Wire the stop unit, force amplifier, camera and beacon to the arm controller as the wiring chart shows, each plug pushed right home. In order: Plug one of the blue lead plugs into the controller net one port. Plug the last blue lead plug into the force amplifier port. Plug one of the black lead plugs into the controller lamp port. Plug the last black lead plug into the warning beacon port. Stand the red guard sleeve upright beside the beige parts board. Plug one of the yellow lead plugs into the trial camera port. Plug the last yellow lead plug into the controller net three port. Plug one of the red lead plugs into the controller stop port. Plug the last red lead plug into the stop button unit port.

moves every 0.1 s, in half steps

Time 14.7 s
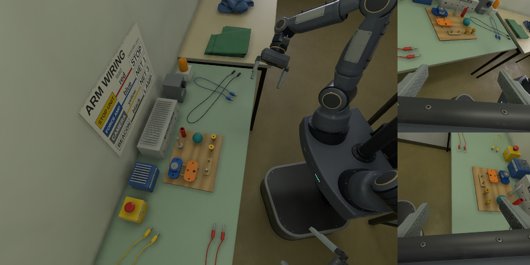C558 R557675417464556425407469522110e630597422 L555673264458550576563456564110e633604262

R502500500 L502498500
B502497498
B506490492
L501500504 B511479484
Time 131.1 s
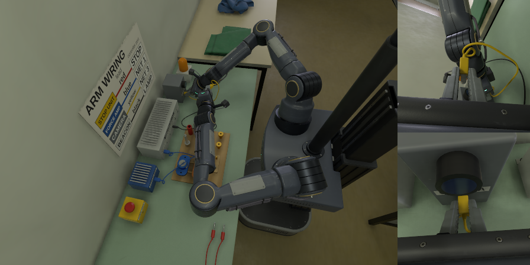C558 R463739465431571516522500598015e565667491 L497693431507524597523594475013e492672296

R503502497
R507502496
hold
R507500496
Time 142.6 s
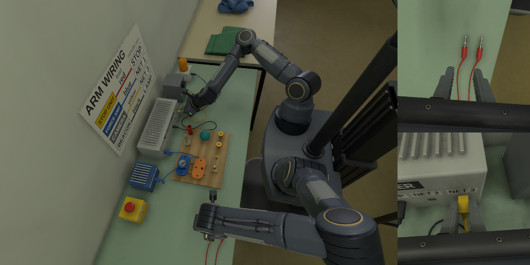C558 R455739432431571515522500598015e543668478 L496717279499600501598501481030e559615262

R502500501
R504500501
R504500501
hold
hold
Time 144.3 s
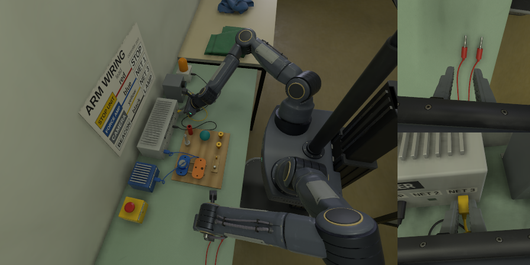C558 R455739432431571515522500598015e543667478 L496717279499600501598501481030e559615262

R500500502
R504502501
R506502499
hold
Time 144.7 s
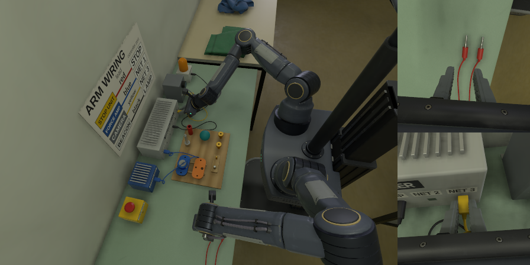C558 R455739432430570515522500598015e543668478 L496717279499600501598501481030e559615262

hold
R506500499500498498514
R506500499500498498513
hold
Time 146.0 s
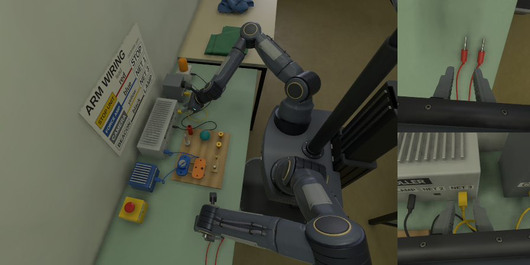C558 R461729432429569511516500599028e548661481 L496726280500600500598500481033e556618259

R513424532501460512500 L504556501
R504436542499452515540 L502542502e477532479
R515444546498446517500 L502524500
R537448537498446517519
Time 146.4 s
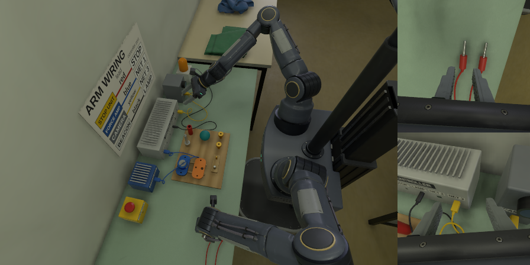C558 R463718439423563489486501599069e566648486 L497733280501600500598499481027e551624255

R554448529496448517500
R560446521493454516500e537370428
R564442518493454516500
R573448516493450514503
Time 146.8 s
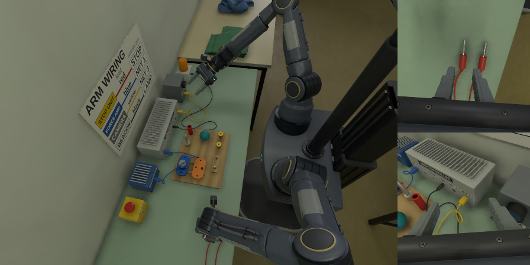C558 R476705444426552457449500586080e577625475 L497733279500600500598500481027e551624255

R571454514492452510500
R564460510492458508500
R540474505495472505500
R519488504497486503500
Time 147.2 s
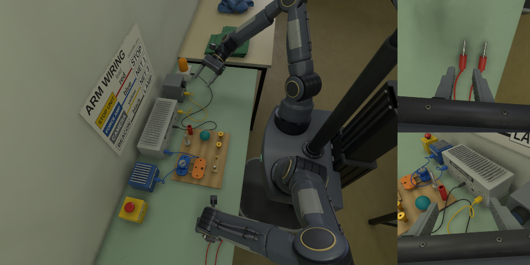C558 R487698446437546437430500571080e583620473 L497733280500600500598500481027e551624255

hold
hold
hold
hold
L500520498498500500494
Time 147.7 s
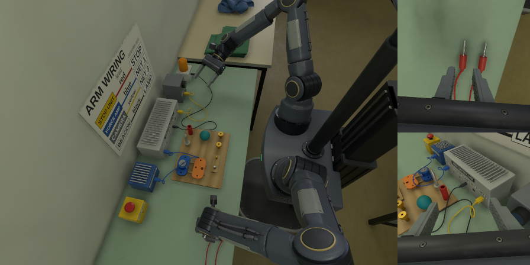C558 R487698446437545437429500570080e582621473 L497733280500600500598500481027e551624255

L499540496
L499552496
L502552498
L502544498e481534482
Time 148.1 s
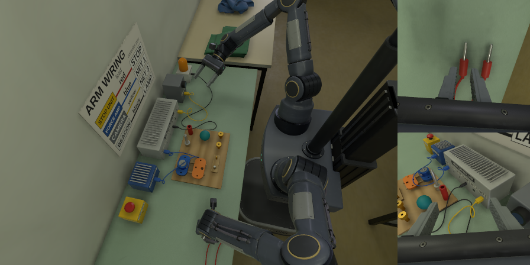C558 R487698446437545437429500571080e582621473 L496743279500600499598499481021e546630252

L502532498
L502518498500500502500
hold
hold
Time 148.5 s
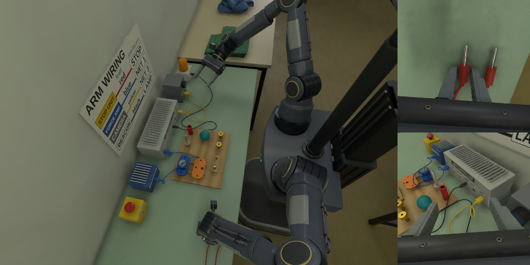C558 R487698446437545437429500571080e582621473 L496748279500600499598500481021e544634250

L502498500500500500479
hold
hold
hold
hold
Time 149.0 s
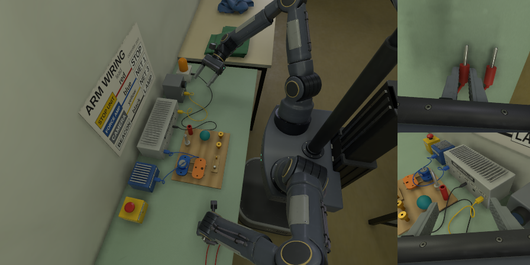C558 R487698446437545437429500571080e582621473 L496748279500600499598500481014e544634250

hold
hold
hold
L502470502
L501440504502500502500
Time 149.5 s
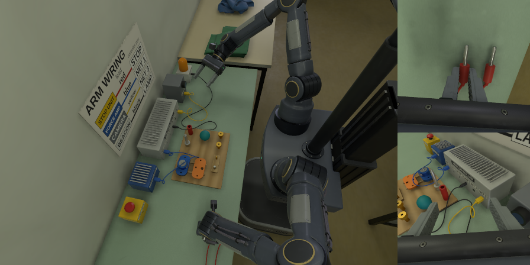C558 R487698446437545437429500570080e582621473 L496744279500600499598500481013e545632251

L494414520507496505500e544446523
L489406540515490511500e551446525
L479410568525482519500e549450528
L470422591533476525500e543460525
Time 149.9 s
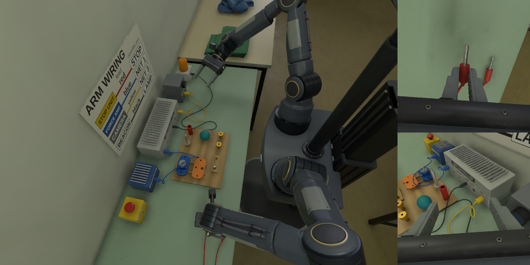C558 R487698446437545437429500570080e582621473 L493726289489599511599512491013e555621257

L467426606538470530500e540468524
L469428608540470530500e536470524
L467426608540470532500e533472525
L466428602540472530500
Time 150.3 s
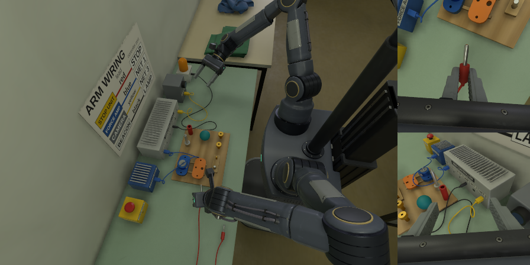C558 R487698446437545437429500570080e582621473 L486711311464588531593532517013e562614262

L470428599540472530500
L470424601540470532500
L472422603538470532500
L473426598538474530500
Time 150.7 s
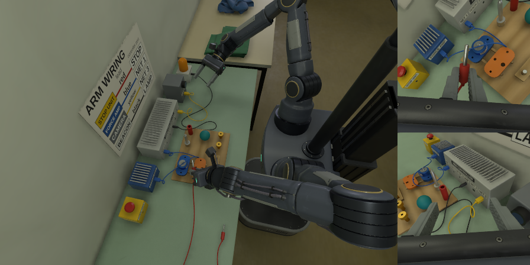C558 R487698447437545437429500571080e582621473 L479696331440568542579542545013e565607272

L477442577530478522500
L482460554520484514500
L486472538514488509500
L488476536514488509500e474502504
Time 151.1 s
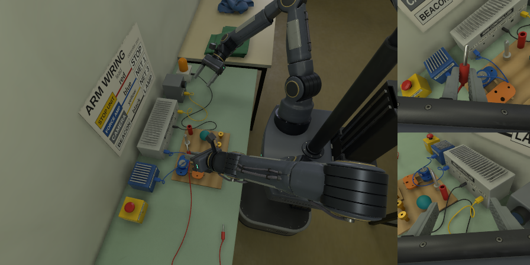C558 R487698447437545437429500571080e582621473 L476689342429556543569542559013e563603281

L488476536514486507500e469506497
L484484539511484502500e461508501
L481492543507482494500e451508511
L482502547505482487500
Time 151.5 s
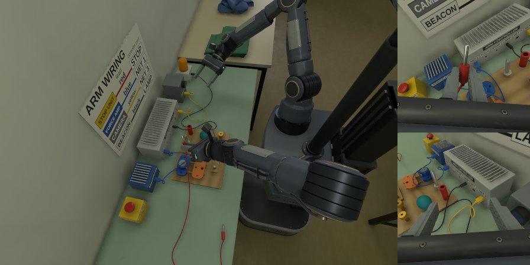C558 R487698447437545437429500571080e582621473 L471686351424553538561537570013e555604282

L484502547507482484500
L480506554506478480500
L472516566506472472500
L469528581506468464500
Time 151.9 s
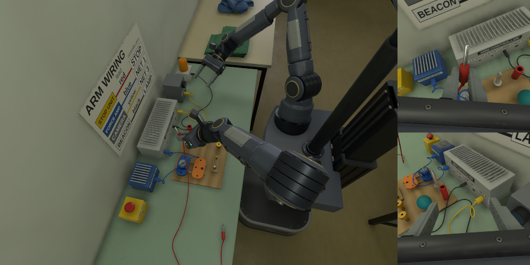C558 R487698447437545437429500571080e582621473 L467688362427562530554526580013e540607288

L467532590505466460500
L468532592505466458500
L468530594507464457500
L471532589505466458500
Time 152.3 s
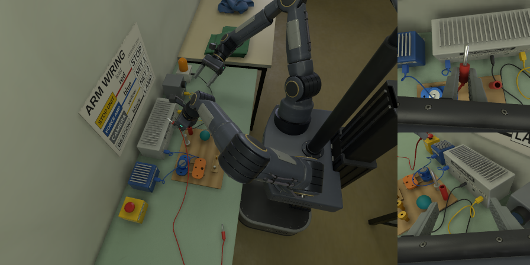C558 R487698447437545437429500571080e582621473 L459695383446583514535507593013e519617304

L477544577502470454500
L484562557499476451500
L495578530495484450500
L502586510491494453500
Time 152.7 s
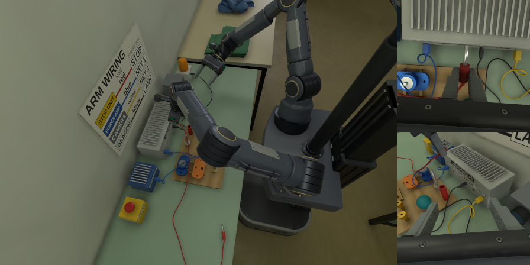C558 R487698447437545437429500571080e583621473 L456707394472596506523500597013e504632320

L508588498490498455500
L511580495491500463500
L509570494495500479500
L505566495498500490500
